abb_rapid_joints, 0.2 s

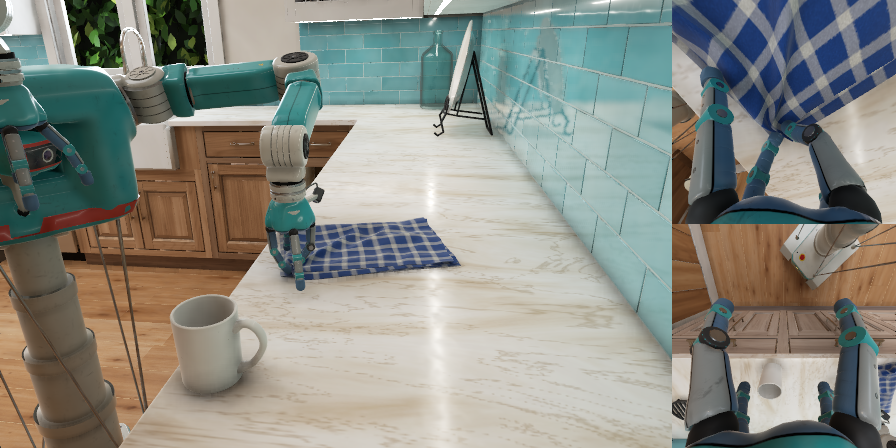R joints 106 28 -70 84 107 -97 -10, 419 1 233, 0 0 -100, 0 100 0, 126, tips 0 -73 123, 72 0 123, 0 72 123, -72 0 123. L joints 73 76 -82 104 -88 73 110, 447 366 21, 0 0 -100, 39 92 0, 0, tips 0 5 124, 82 0 119, 0 -9 126, -78 0 121. Torso joints 478. Camera 1141 -23 401, -77 53 -36, 58 81 -3
T_ROB_R: MoveAbsJ [106.1,27.6,-69.5,83.7,106.9,-97.2,-10.0], vmax, fine, tool0;
T_ROB_R: g_MoveTo 126.1;
T_ROB_R: Set_thumb [0.0,-72.5,123.2];
T_ROB_R: Set_index [72.4,0.0,123.3];
T_ROB_R: Set_middle [0.0,72.4,123.3];
T_ROB_R: Set_ring [-72.4,0.0,123.3];
T_ROB_L: MoveAbsJ [73.2,75.5,-82.1,103.6,-88.2,73.2,110.4], vmax, fine, tool0;
T_ROB_L: g_MoveTo 0.4;
T_ROB_L: Set_thumb [0.0,5.0,123.8];
T_ROB_L: Set_index [82.1,0.0,119.4];
T_ROB_L: Set_middle [0.0,-8.7,125.7];
T_ROB_L: Set_ring [-78.0,0.0,121.1];
Set_torso [478.1];

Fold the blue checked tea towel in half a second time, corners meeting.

T_ROB_L: MoveAbsJ [73.0,75.6,-82.1,104.1,-88.4,73.1,108.5], vmax, fine, tool0;
T_ROB_L: g_MoveTo 0.0;
T_ROB_L: Set_thumb [0.0,-20.2,105.4];
T_ROB_L: Set_index [84.9,0.0,117.4];
T_ROB_L: Set_middle [0.0,28.4,93.2];
T_ROB_L: Set_ring [-77.5,0.0,121.4];
